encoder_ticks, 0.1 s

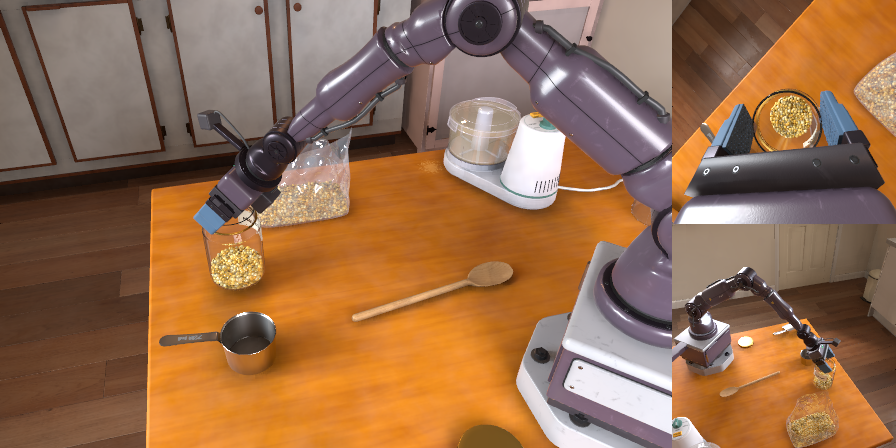R joints -8 49 0 86 -3 5 2, 588 84 158, 64 9 -76, 14 -99 0, 78. Camera 84 583 664, 41 -67 -62, -86 -52 0
1957,2609,2051,3022,2018,2104,2076,78

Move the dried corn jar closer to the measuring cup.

1944,2549,2041,3150,2021,2038,2081,68
